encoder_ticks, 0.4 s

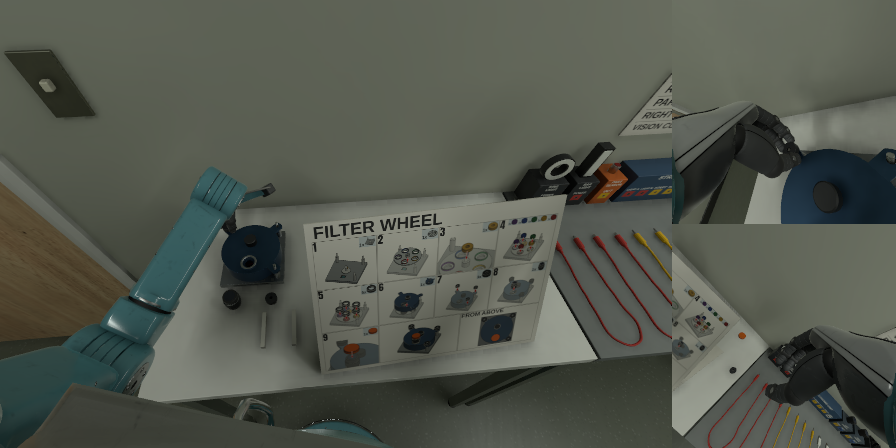R joints 40 57 5 99 71 -98 -11, 467 -438 343, 0 0 -100, 92 39 0, 34, tips 15 22 125, 24 72 125, 6 71 125. L joints 21 17 -14 97 -14 -93 63, 496 336 68, 0 1 -100, -58 -81 0, 15, tips 19 -31 124, 24 -62 125, 6 -60 125. Torso joints 371. Base. Head 10 52. Camera 121 13 620, 60 11 -79, 18 -98 0
2501,2693,2107,3179,2858,931,1921,34,15,22,125,24,72,125,6,71,125,2287,2244,1894,3151,1892,987,2766,15,19,-31,124,24,-62,125,6,-60,125,371,0,0,2048,2166,2641

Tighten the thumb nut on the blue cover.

2501,2692,2106,3180,2858,931,1922,35,15,22,124,24,72,125,6,71,125,2281,2251,1895,3158,1904,998,2752,1,11,-62,110,21,-46,118,6,-47,118,371,0,0,2048,2165,2641
